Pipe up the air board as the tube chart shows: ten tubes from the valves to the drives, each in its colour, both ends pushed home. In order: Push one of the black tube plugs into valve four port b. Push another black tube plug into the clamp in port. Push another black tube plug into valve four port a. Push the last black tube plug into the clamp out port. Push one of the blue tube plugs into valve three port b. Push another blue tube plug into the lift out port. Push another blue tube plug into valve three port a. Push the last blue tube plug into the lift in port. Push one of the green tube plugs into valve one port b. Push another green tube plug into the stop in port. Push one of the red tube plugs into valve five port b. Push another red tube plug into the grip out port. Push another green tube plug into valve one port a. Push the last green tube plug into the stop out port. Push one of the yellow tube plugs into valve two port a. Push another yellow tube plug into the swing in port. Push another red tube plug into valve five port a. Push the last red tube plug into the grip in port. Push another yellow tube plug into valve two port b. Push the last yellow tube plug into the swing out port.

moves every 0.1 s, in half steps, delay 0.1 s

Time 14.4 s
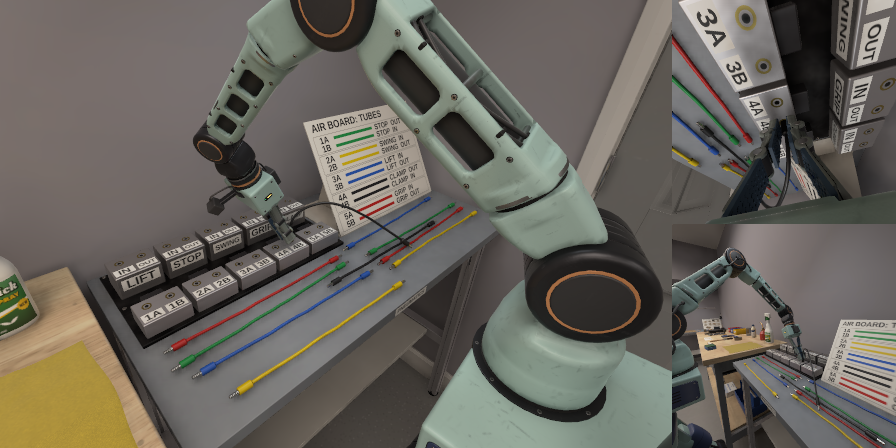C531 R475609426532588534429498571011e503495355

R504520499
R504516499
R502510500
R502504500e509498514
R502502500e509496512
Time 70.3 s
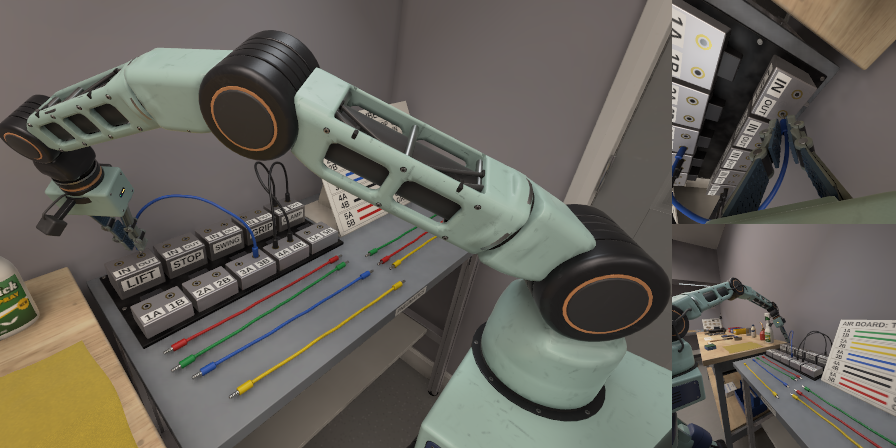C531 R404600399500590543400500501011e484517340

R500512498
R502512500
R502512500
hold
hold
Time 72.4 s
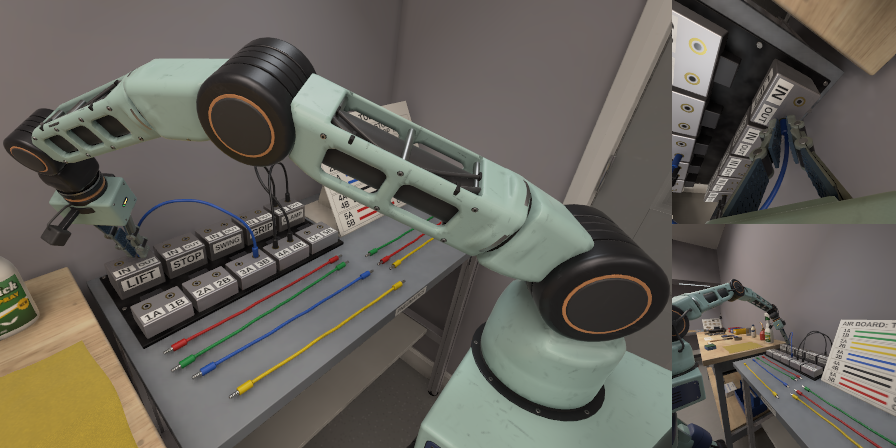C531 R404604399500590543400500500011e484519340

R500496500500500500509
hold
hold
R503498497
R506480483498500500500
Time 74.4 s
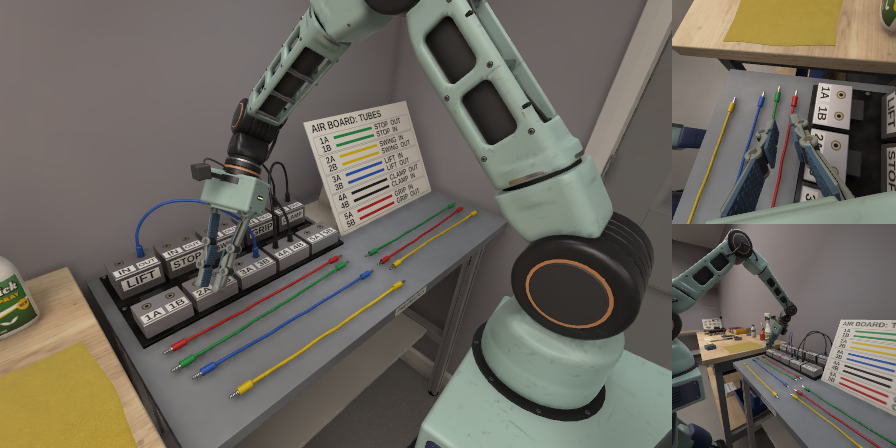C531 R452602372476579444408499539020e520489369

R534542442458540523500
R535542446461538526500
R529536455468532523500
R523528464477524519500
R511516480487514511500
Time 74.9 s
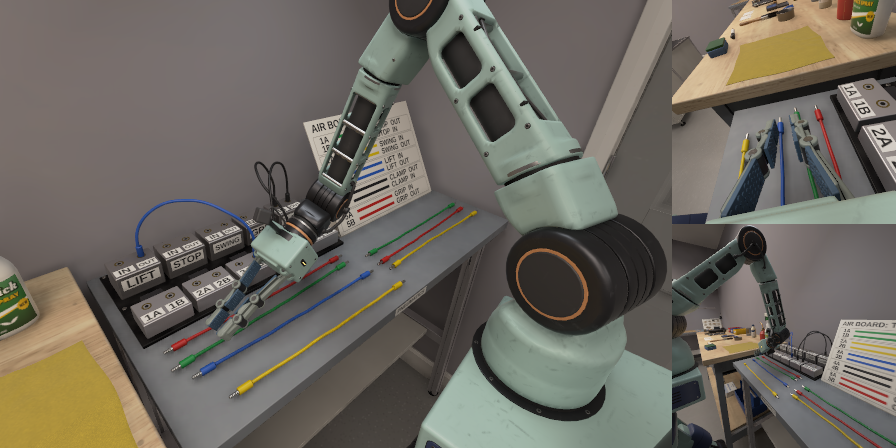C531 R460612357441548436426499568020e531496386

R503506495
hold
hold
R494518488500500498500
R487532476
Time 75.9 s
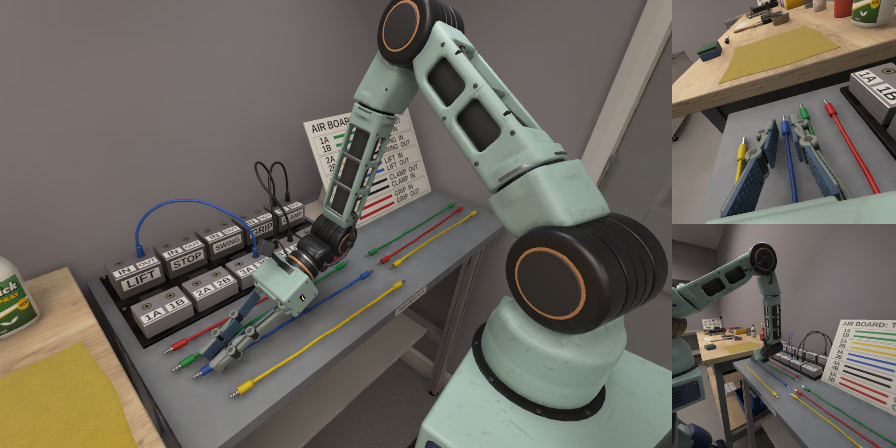C531 R458621350436544437430500571020e529506394

R497508495
hold
hold
R500498500500500500480
hold
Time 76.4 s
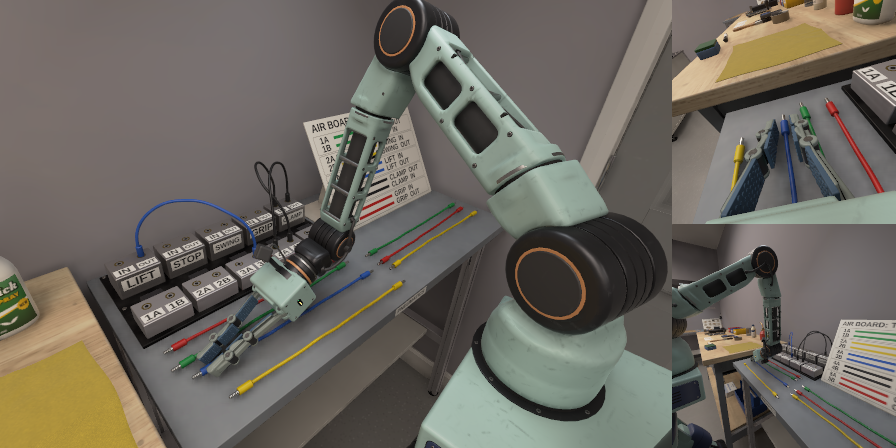C531 R457623350436545437430500571020e528508394

hold
hold
hold
hold
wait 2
R500478500510500490500
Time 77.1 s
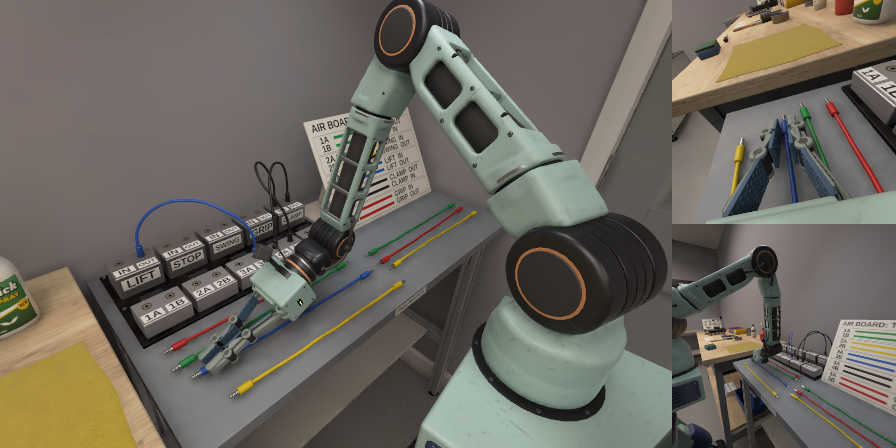C531 R457623350436545437430500571011e528508394

R500456502521500480500
R499452504530500470500
R497458512536502461500
R498464518541502456500
R497468522543504457500
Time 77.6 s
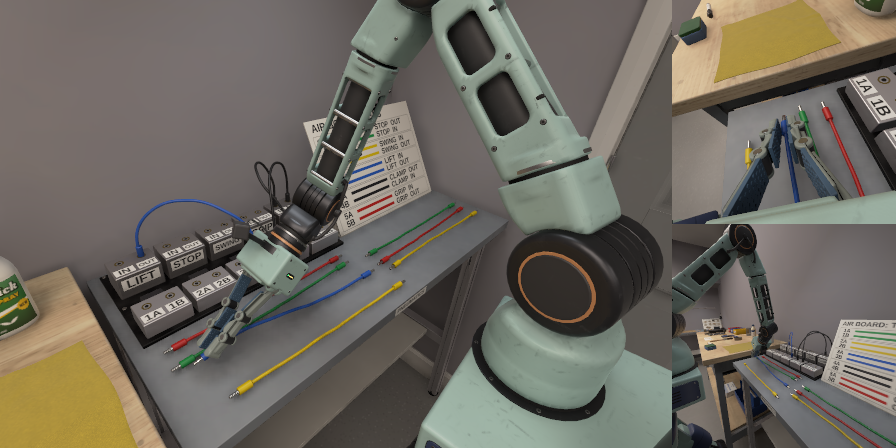C531 R457613351448569449430500572011e529486373

R498472528543506455500
R498476534543506455500
R500480543544506453500
R502484552544508451500
R504486564545510449500
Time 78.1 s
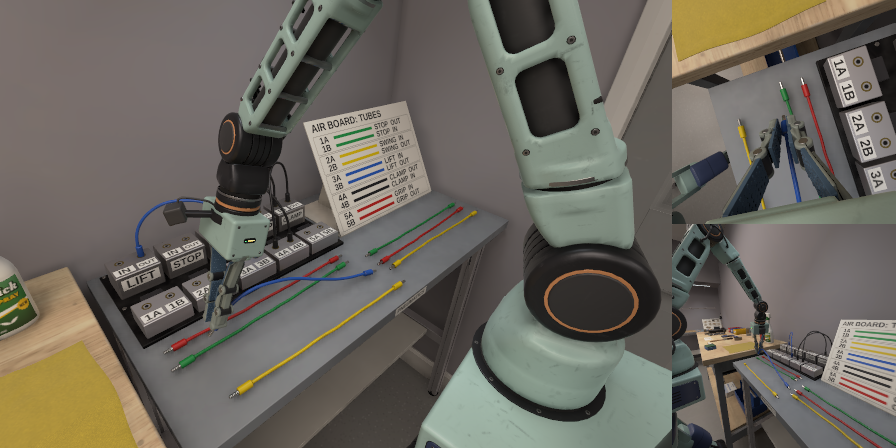C531 R457605359482597484434500575011e525475342

R503488575545508447500
R497492594542502450500
R488494612537496455500
R485498611528490469500
R483500601519486482500
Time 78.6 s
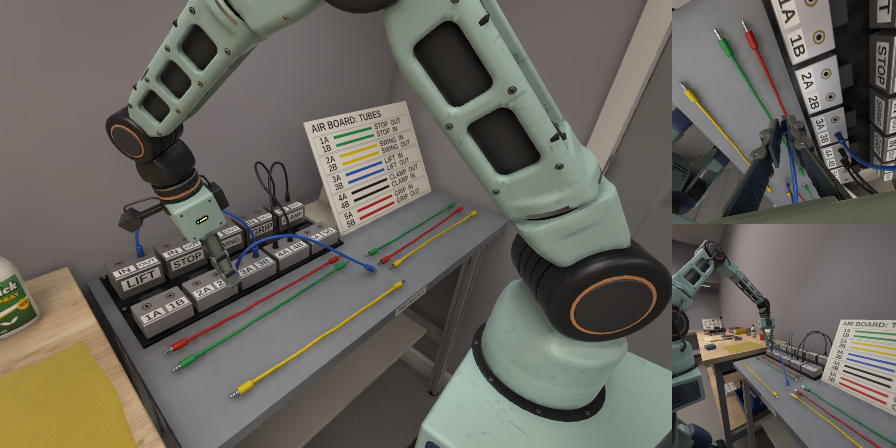C531 R456600381525595521437500578011e504489332

R486502577510488490500
R489506557506490493500
R487508540
R488510526502496499500
R493506515
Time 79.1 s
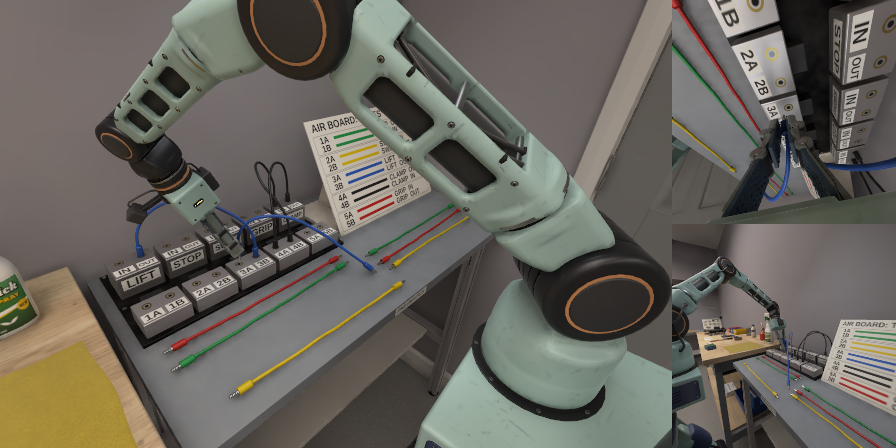C531 R452601400533589532431500572011e495499337

hold
R500500500
hold
hold
hold
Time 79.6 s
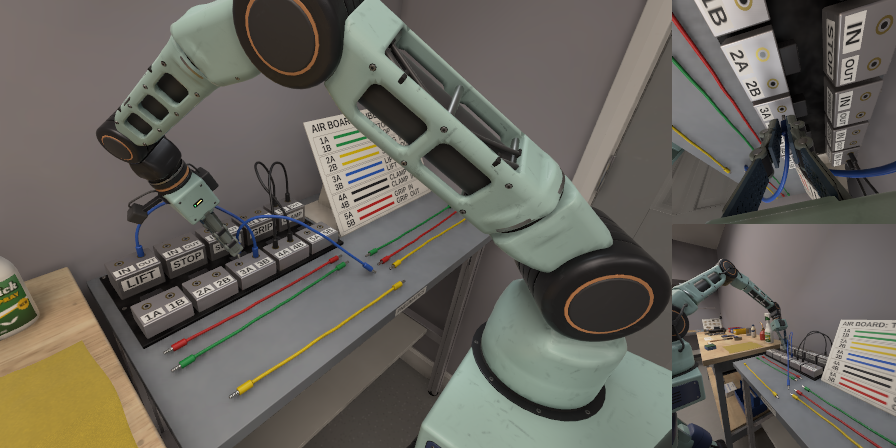C531 R451602402532589533430499571011e494500338

R500508500
R499516498
R499518498
R500514498
R500510500
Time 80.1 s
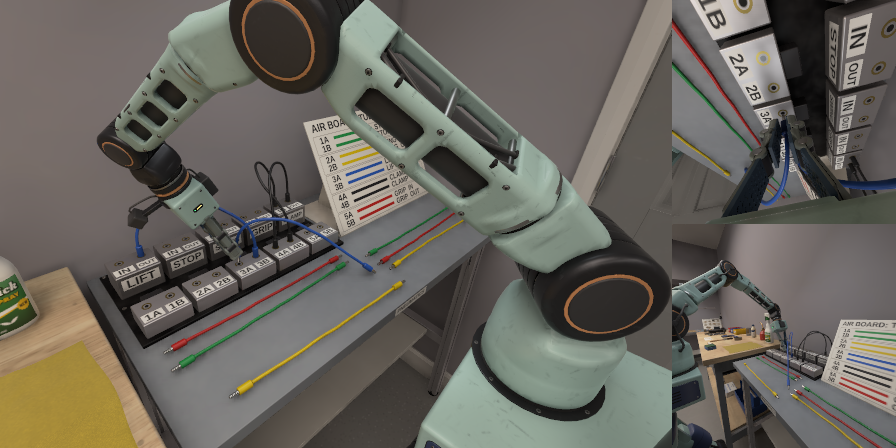C531 R450604402532589533430499571011e493502338

R500510500
R502512500
R502512500
hold
hold
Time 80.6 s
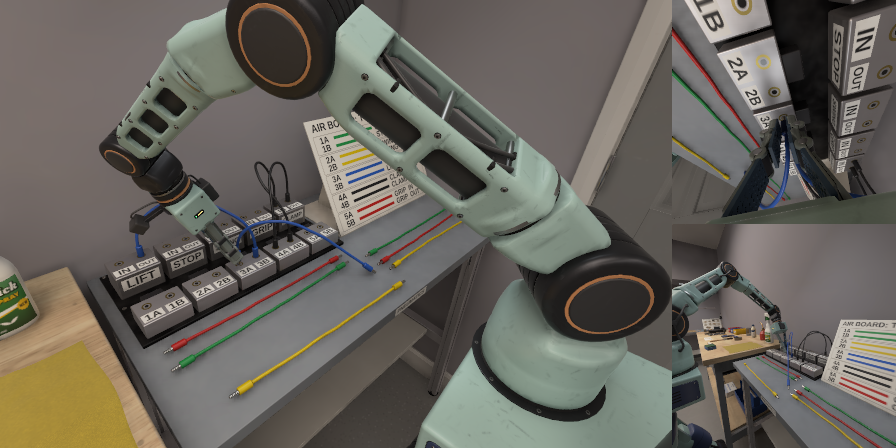C531 R450607402532589533430499571011e492503338

hold
hold
R502510499
R502518499
R504522499
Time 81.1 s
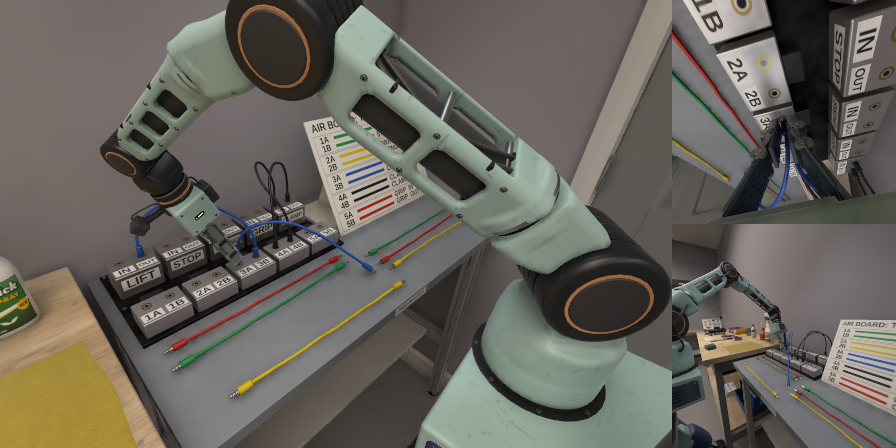C531 R450608402532589533430499571011e492503338

R504526499
R504526499
R505522497
hold
hold
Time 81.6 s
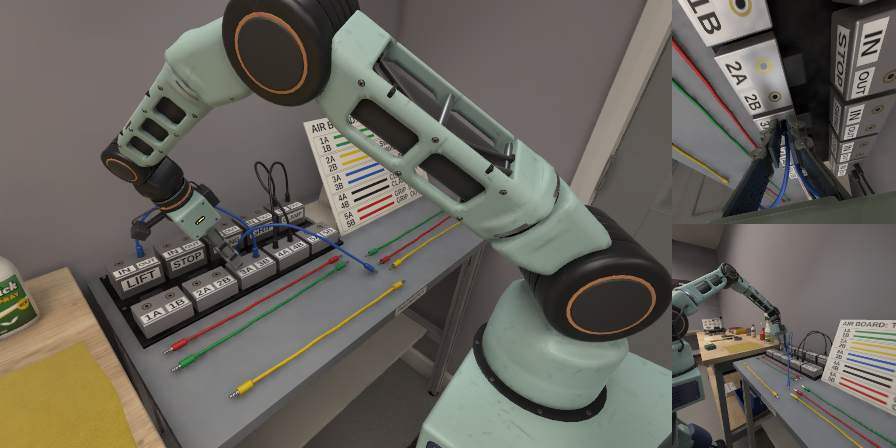C531 R450609402532588534429498571011e491504338

R504514499
R502506500
R502502500
R502498500
hold
hold
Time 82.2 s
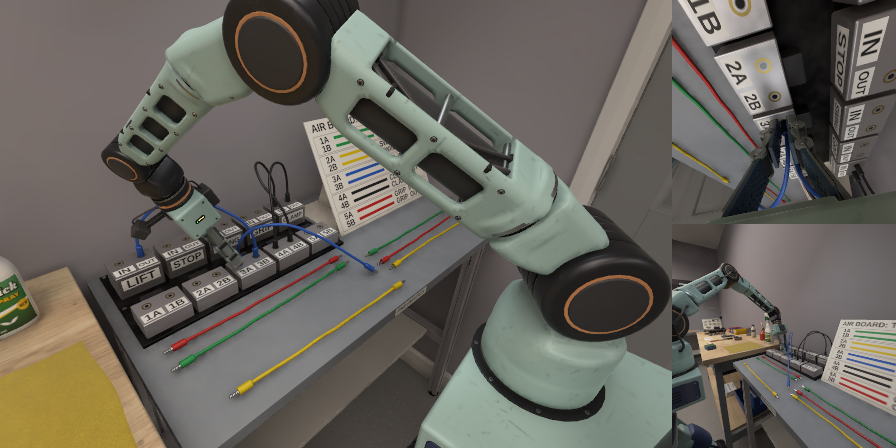C531 R450609402532589533430499571011e492504338

R502498500500500500510
R502498499500500500509
hold
R498500500
R493488494
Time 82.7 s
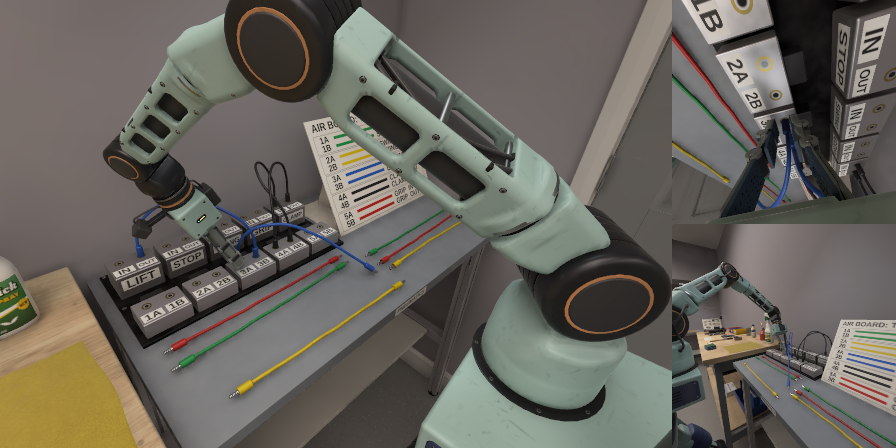C531 R451609402532589533430499571020e492503338

R488468483498496501500
R491450475495484503500
R508442473492468506500
R526442477487454511500
R541448483481446510500
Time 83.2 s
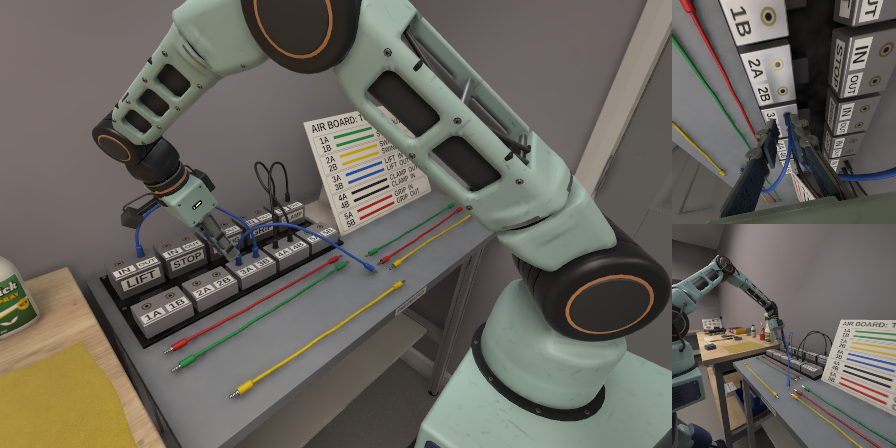C531 R450600397526591533421500562020e499494335

R549456491480442508500
R552464496478442505500
R556468498479442503500
R557474501477444501500
R559480503476444499500
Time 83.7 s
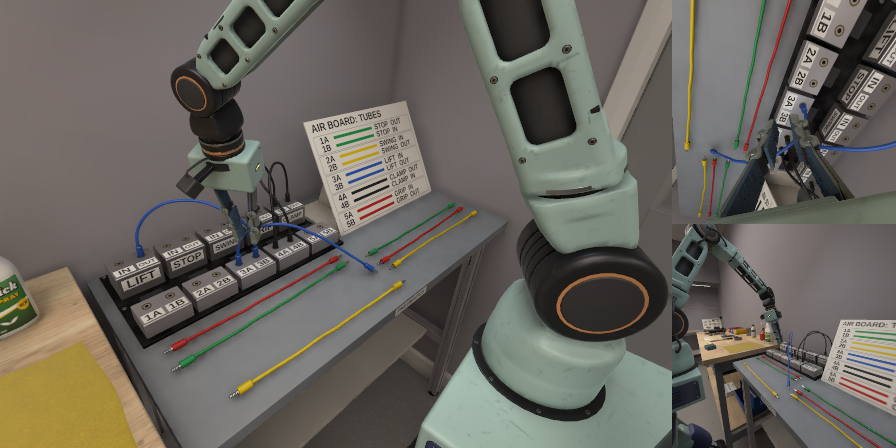C531 R463588395503597524401500513020e525475339

R561486510476442497500
R563492512477442493500
R564496515478442491500
R566502517478442489500
R567508520480442487500
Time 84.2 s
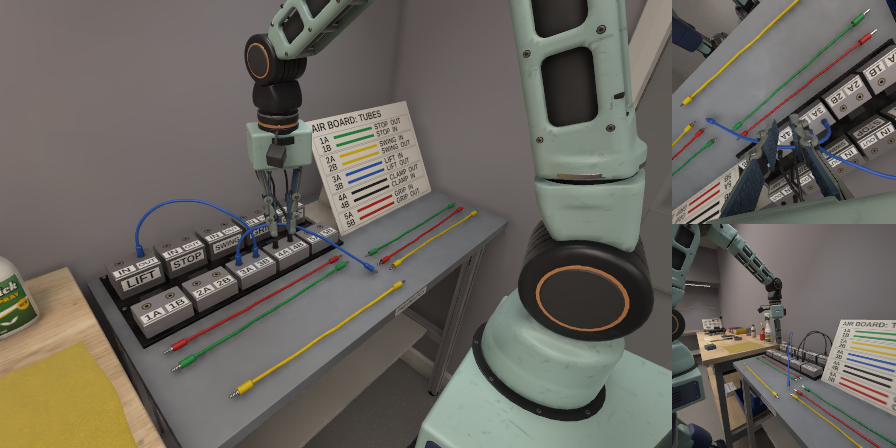C531 R480585397500600502409501459020e538470346

R567516522483444486500
R570522526484442482500
R570528526484442480500
R567534528487442478500
R566538527490442479500
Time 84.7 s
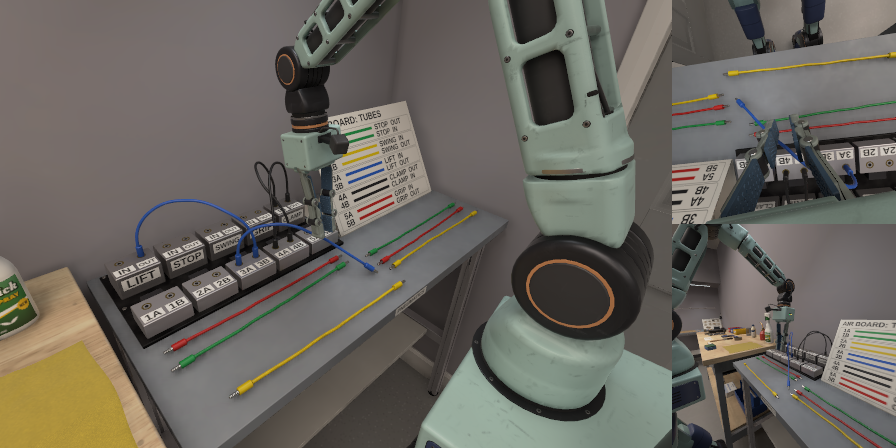C531 R499590403517598489443501418020e536474355

R564542527493444478500
R560546526495444476500
R550548524499446477500
R541546520501452480500
R531538515502462484500
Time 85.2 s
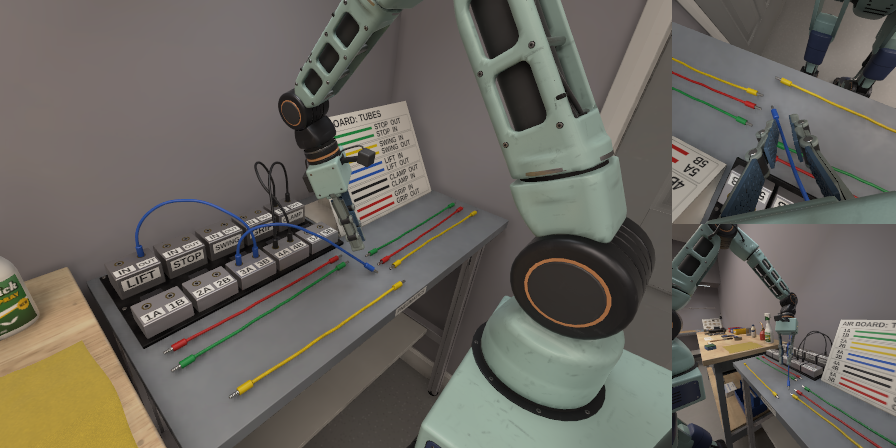C531 R516601410541591498493501400020e530479362

R520526511500474490500
R507510504501488496500
hold
hold
R503520503500504498500
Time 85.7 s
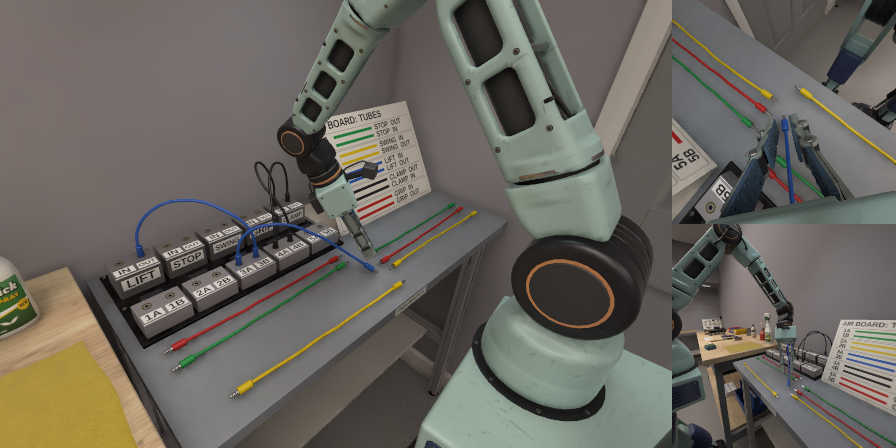C531 R521607413548587507513501401020e527482363

R505540505501506496500
R505542505
R503532503
R504522501
R501518502
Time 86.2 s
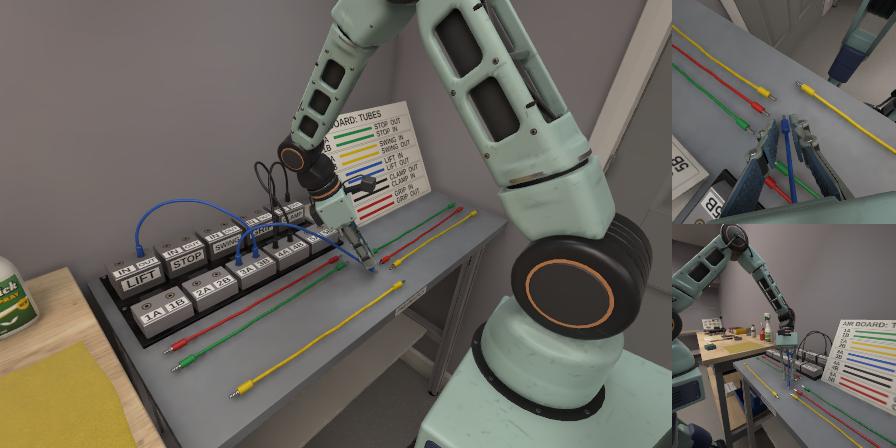C531 R522615413550586506510501401020e522486367

R500512502
R500508500
R500506500
R500502500
hold
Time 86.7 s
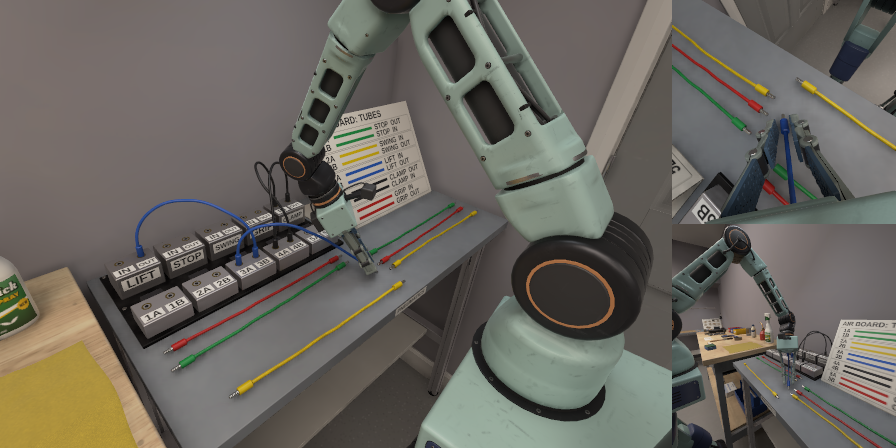C531 R522618414550586506511501401020e521488369

R500500500500500500480
R500500500
hold
hold
hold
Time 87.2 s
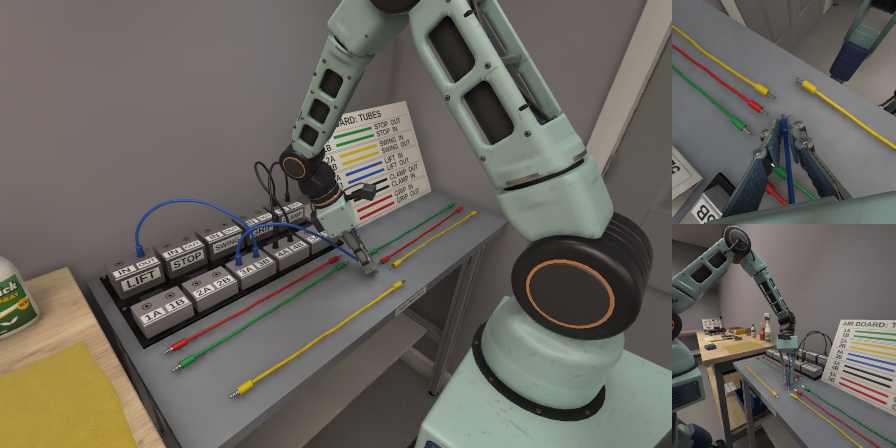C531 R522618414550586506511501401011e521488369

hold
hold
hold
R487476493500504502500
R473454482501508504500
R451450462500514510500
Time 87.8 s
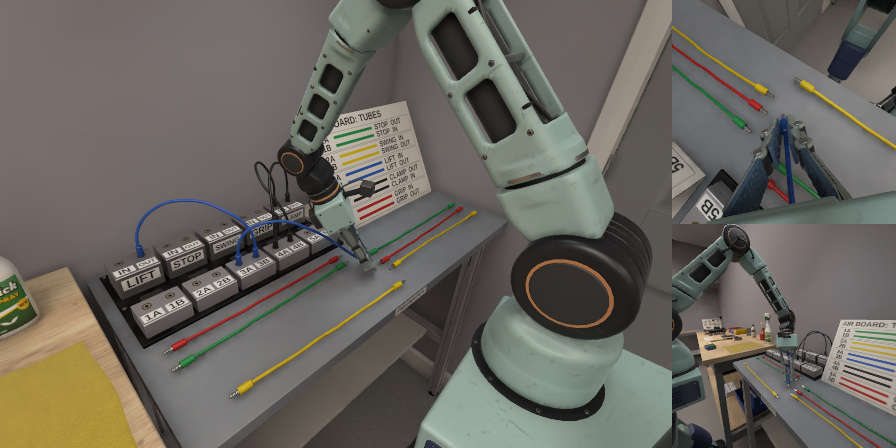C531 R520615413549587506509502400011e522487368

R431458445499520514500
R415466431500526518500
R409474424499528520500
R407478421501530523500
R403478420503532523500
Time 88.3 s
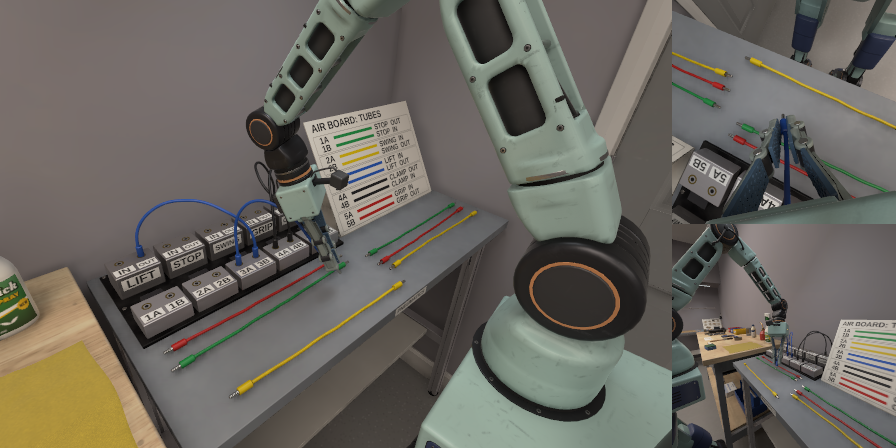C531 R499605396535594498487502401011e525480359

R400478426505532524500
R393480428505534524500
R393482438507536524500
R388482450511536525500
R381482462513538525500
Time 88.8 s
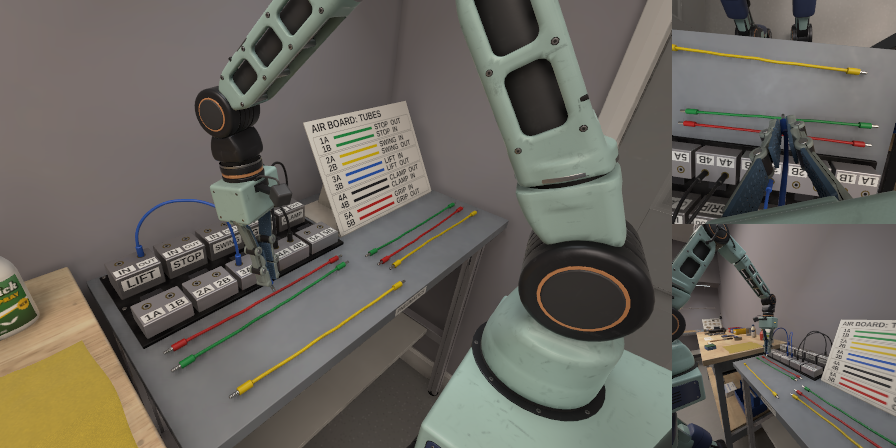C531 R470599377512599497455503410011e525477350

R378484478513540524500
R378488503513540522500
R377490525514538520500
R379492542516538518500
R382492551519538517500
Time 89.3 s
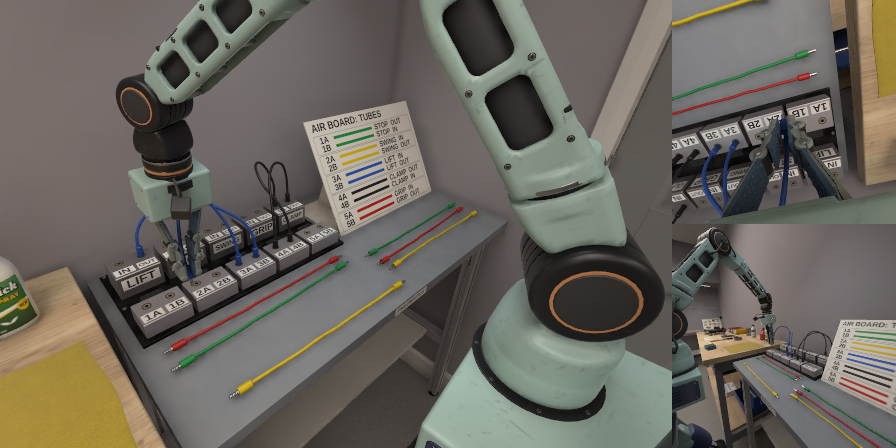C531 R437595377494599509426502433011e515482344

R384490549521538515500
R384488547525540516500
R394494539525538514500
R413500531524532512500
R435508526519524508500
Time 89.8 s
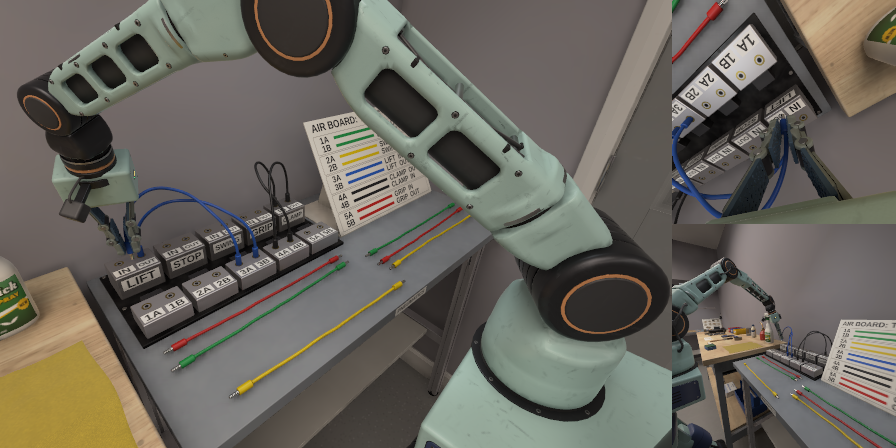C531 R407593388489594532407501464011e495499339

R454516522513516505500
R473520518510508502500
R487520513506504501500
R494512507
hold
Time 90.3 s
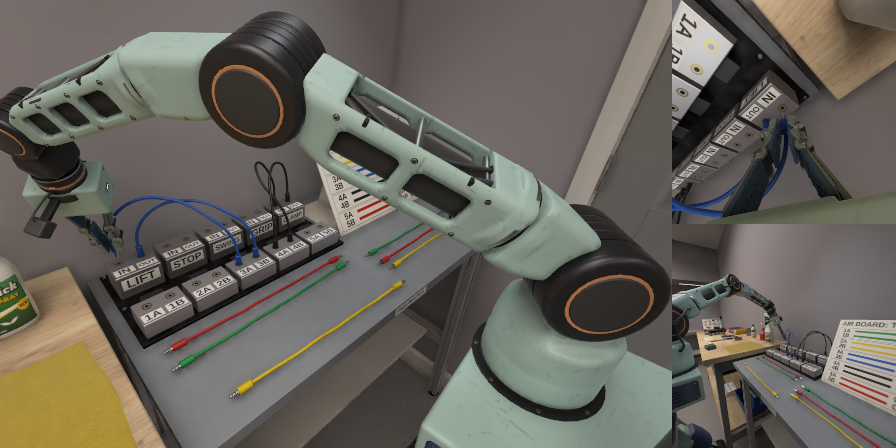C531 R398597392490590542403501475011e486513337

hold
hold
R500510498
R500518498
R500520498
R500512500
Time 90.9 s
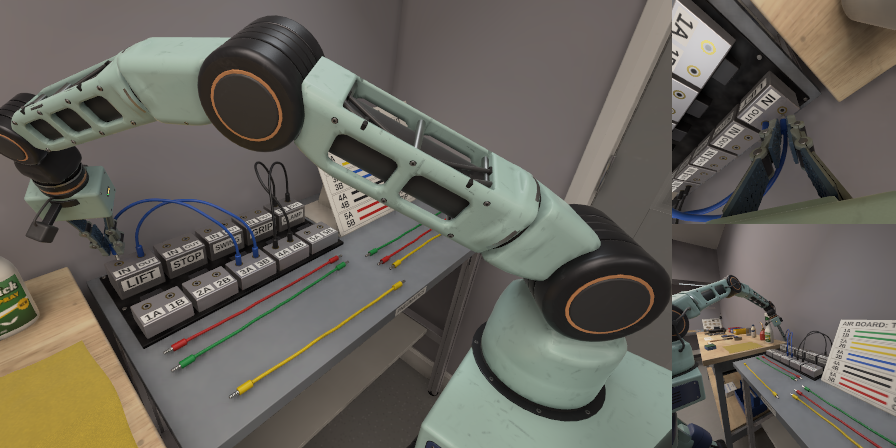C531 R398599392490590542403501475011e485514337

R500510500
R500510500
R500512500
R502512500
hold
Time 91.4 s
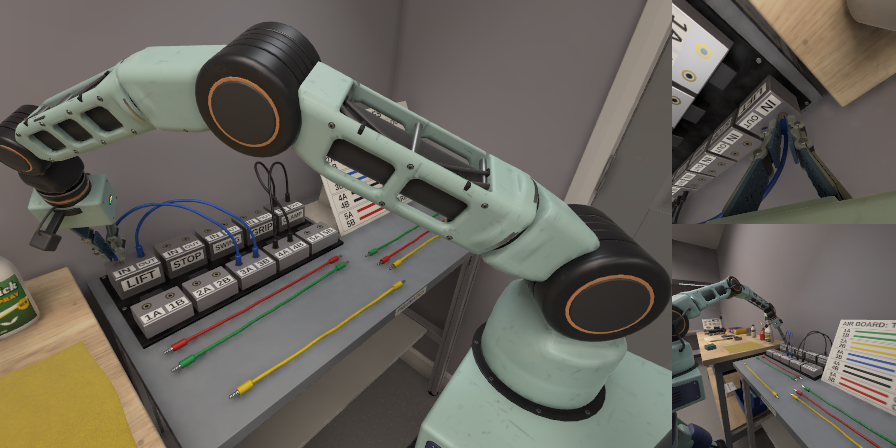C531 R397602392490590542403501475011e485515337

R502508500498500500500
hold
hold
R502514500
R502522500
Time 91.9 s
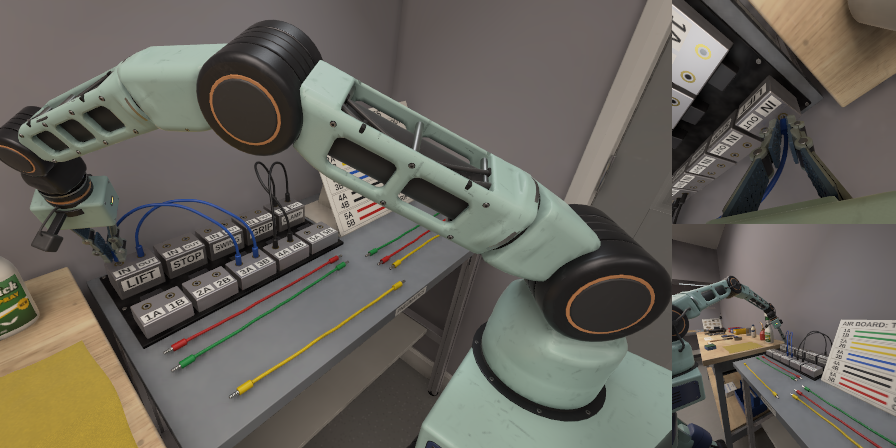C531 R398602392489590542403500475011e485515337

R504528501
R504532499
R504536499
R504536499
hold
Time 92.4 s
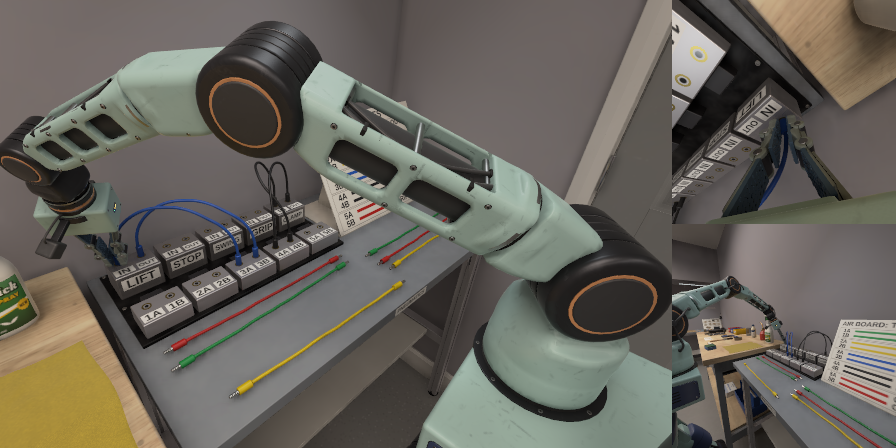C531 R398605392488589543403499474011e485515336

R504526499
R504516499
R502506500
R502500500
R502496500
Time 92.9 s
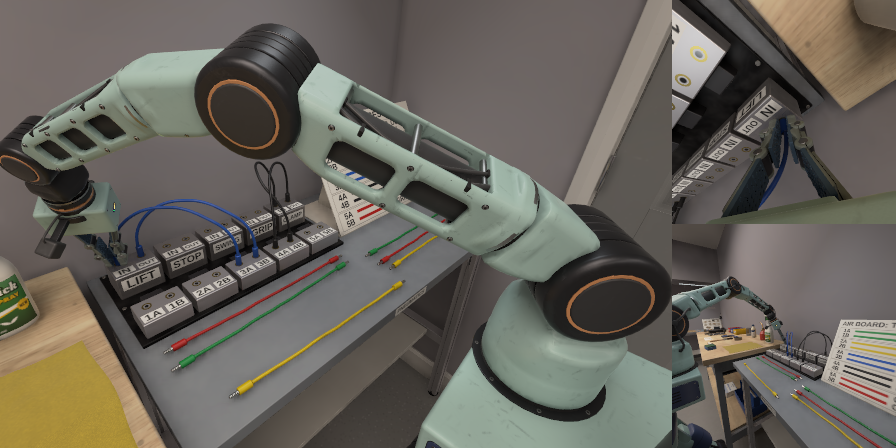C531 R397605392489590542403500474011e485516336

hold
hold
R502496499500500500510
R502496499500500500509
hold
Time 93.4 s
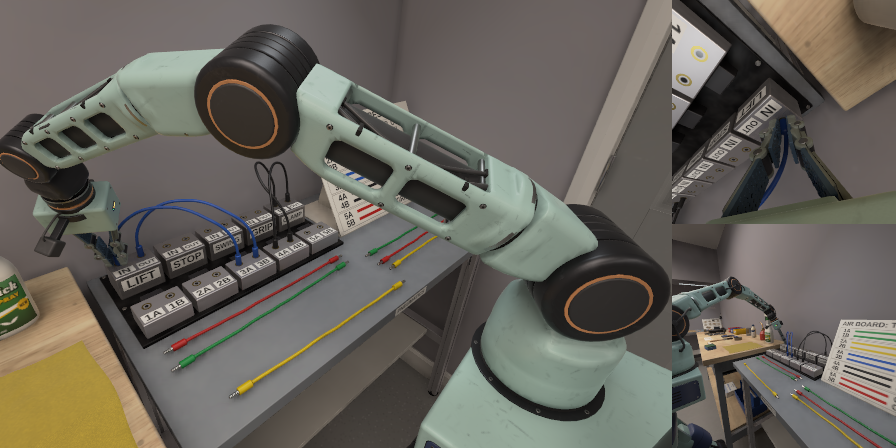C531 R398604392489590541403500475013e485516337

hold
R502490490
R510470474
R530462458494502499500
R558472446487504495500
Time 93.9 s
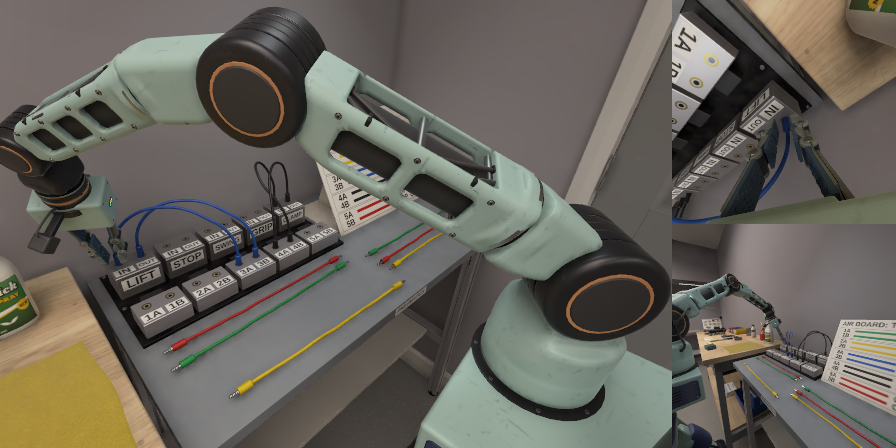C531 R399600388489591541403500475020e486512335

R583490441475508492500
R599508443465516492500
R597518453455524492500
R580516457448532492500
R558508464446536496500
